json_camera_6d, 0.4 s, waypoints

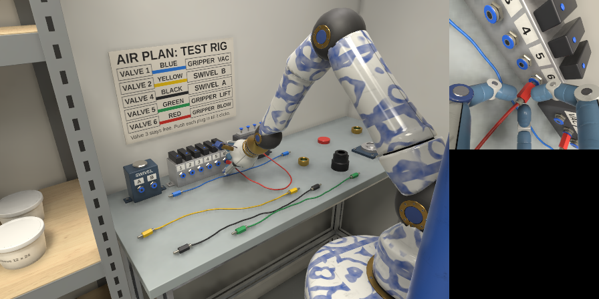R 20 47 1069, -39 33 86, 54 -67 50, 21, tips 0 -19 133, 15 9 132, -16 9 132. Base. Camera 532, -5 -91 -41
{"arm": {"position": [0.020, 0.047, 1.069], "rotation": [-0.747, -0.660, -0.081, 0.540, -0.674, 0.504], "gripper": 0.021, "thumb": [0.000, -0.019, 0.133], "index": [0.015, 0.009, 0.132], "middle": [-0.016, 0.009, 0.132]}, "base": [0.000, 0.000, 0.000]}

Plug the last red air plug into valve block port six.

{"arm": {"position": [0.021, 0.049, 1.068], "rotation": [-0.745, -0.661, -0.090, 0.540, -0.676, 0.502], "gripper": 0.021, "thumb": [0.000, -0.019, 0.133], "index": [0.015, 0.009, 0.132], "middle": [-0.016, 0.010, 0.132]}, "base": [0.000, 0.000, 0.000]}
